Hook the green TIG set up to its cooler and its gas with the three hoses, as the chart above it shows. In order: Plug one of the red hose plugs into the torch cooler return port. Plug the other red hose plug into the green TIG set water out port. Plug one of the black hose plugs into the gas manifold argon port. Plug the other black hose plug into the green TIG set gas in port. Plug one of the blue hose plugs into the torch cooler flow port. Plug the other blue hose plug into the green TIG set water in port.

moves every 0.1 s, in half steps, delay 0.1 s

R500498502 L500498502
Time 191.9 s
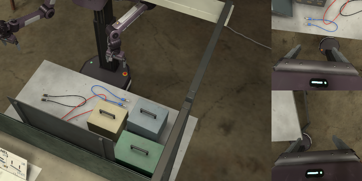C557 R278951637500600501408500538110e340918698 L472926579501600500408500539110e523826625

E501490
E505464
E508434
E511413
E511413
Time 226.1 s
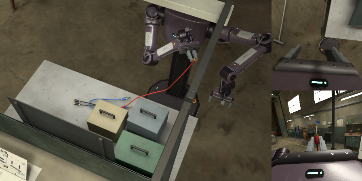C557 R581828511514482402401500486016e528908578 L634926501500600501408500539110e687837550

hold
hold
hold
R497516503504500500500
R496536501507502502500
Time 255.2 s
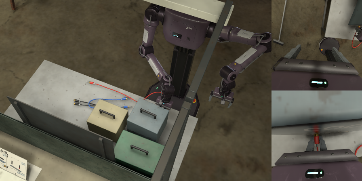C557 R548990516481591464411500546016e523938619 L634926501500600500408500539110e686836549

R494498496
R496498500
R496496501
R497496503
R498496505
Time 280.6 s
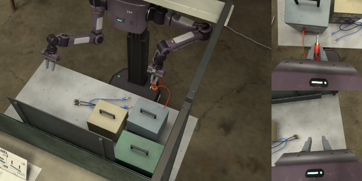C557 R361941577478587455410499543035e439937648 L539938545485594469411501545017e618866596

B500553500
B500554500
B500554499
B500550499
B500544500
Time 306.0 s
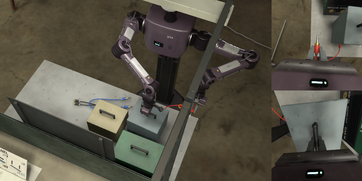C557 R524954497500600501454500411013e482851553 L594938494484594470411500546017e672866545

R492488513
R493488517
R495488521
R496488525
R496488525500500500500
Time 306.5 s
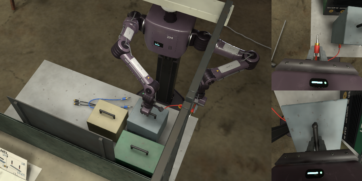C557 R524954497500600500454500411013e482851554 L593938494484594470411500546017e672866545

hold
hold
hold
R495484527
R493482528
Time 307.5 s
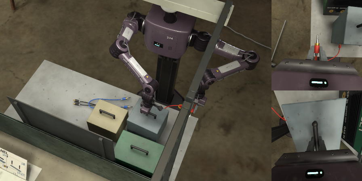C557 R523953498500600499454499411014e480850555 L593939494485594470411500546017e672866545

hold
R494480532
R493480534
R491480535
hold
R491482533
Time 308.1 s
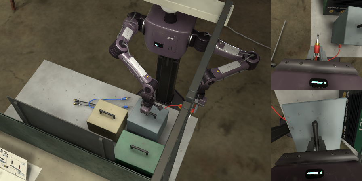C557 R523952499500600499454500411013e478849555 L594939494484594470411500546017e672866545

hold
hold
hold
R498486535
R496486537
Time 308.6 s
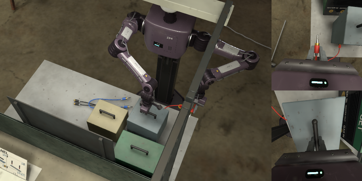C557 R522951498500600498454499411013e478849555 L593939494485594470411500546017e672866545

R496484537
R496486537
hold
hold
R496488536
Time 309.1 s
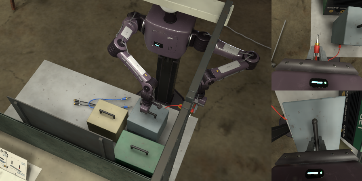C557 R522951499500600498454498411013e477849556 L593938494485594470411500546017e672866545

R494488538
R495488540
R495488540
R495490540
hold
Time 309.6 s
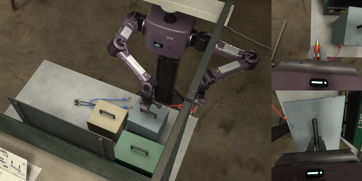C557 R522950500501600497454498411014e476848556 L593939494484594470411500546017e672866545

hold
hold
R494492532
R493494528
R494496525
R496496525
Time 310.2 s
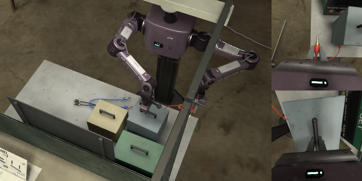C557 R521951499500600498454498411014e477849556 L593939494485594470411500546017e672866545

R500496523
R499498520
R497500514
R495502510
R496504506
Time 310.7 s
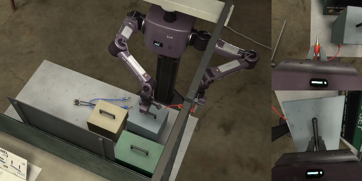C557 R521951499500600499454499411013e479850555 L593938495484594470411500546017e672866545

R496506501
hold
hold
hold
R498500501500500500500
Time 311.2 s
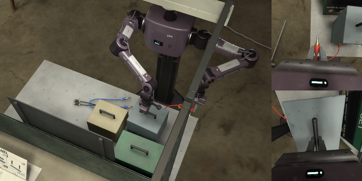C557 R521951499500600500454500411013e480850555 L593938495484594470411500546017e671866544

hold
hold
hold
R499500498500500500516
hold
hold
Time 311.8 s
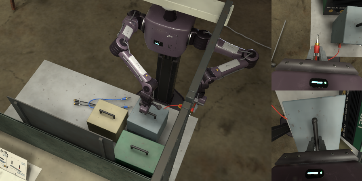C557 R521951499500600500454500411013e480850554 L593938495484594470411500546017e671866544

hold
hold
hold
R498488507
R496468508
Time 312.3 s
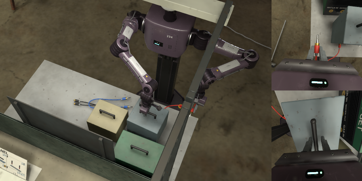C557 R521951498500600500454500411029e480850554 L593938495484594470411500546017e672866545

R492456507
R487454505499500498503
R481462513499500496492
R470482536495500493500
R458500560494500489485
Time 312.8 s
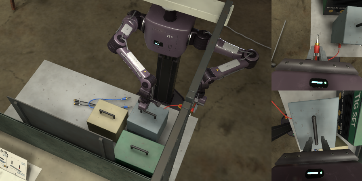C557 R518941500502600499454500411031e472844559 L593938495484594470411500546017e672866545

R446508575493500487500e406500557
R440512581493500487478
R444516582495500487500
R458518572496500489500
R477524555497500491500
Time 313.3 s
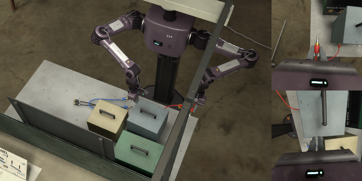C557 R503944520514599493454500411007e446847578 L593938495485594470411500546017e672866545

R494538536497500492493e475520524
R504558522
R508568516
R508560510
R504540505
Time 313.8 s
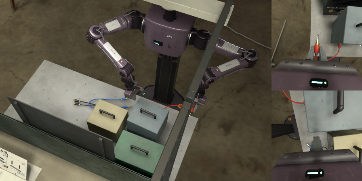C557 R503958528518598492454501411000e443855579 L593938495485594470411500546017e672866545

R501518504
hold
hold
hold
R502498499
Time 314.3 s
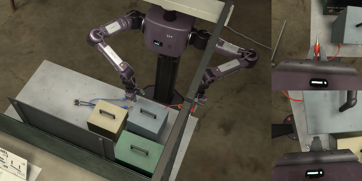C557 R503962528518598491454501411000e444856578 L593938495484594470411500546017e672866545

R508498497
R509498497
R509496497
R509496497
R508498499
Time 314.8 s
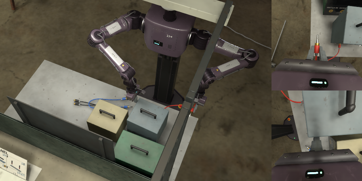C557 R506962526518598492454501411000e445856576 L593938495484594470411500546017e672866545

R512498498
R515496495
hold
hold
R515496495497500497500
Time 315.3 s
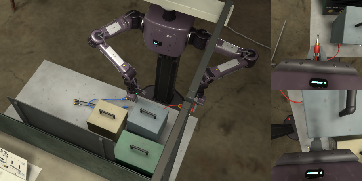C557 R506962526516598492454501411000e446856575 L592938495485594470411501546017e672866545

hold
hold
R519496493
R520496491e508496493
R524494489
hold
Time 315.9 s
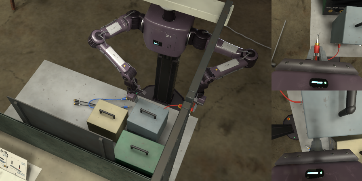C557 R506962526516598492454501411000e447856574 L592938495485594470411501546017e672866545

R526492489
hold
hold
R528494488
R529494487
R533492486
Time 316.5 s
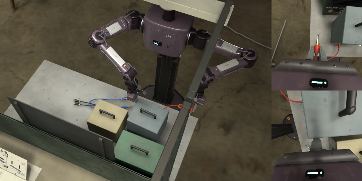C557 R506962526515599493454501411000e448855573 L592938495485594470411501546017e672866545

R534492483
hold
hold
R538492482
R540492481
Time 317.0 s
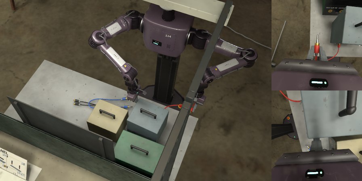C557 R506962526514599493453501412000e449855573 L592938495485594470411501546017e672866545

R544492480
R545492478
hold
hold
R549490476
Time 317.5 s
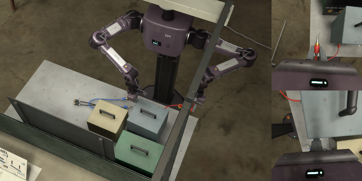C557 R506962526513599494453501412000e450855572 L592938495485594469411501546017e672866545

R551490475
R553490475
R553490475
R549490476
hold
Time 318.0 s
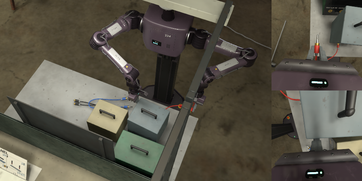C557 R507962526513599494453501412000e451856570 L592938495485594470411501546017e672866545

hold
hold
R550490480492502488500
R558490484492506488500
R565490485491506486500
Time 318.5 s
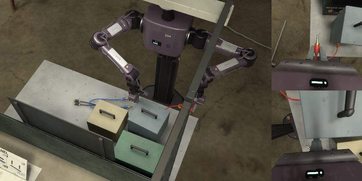C557 R508962526512599494451501413000e452856570 L592938495485594469411501546017e672866545

R569488484491506486500
R567488485492506488500
R562490484492506488500
R559490485493508487500
R558490484492508488500
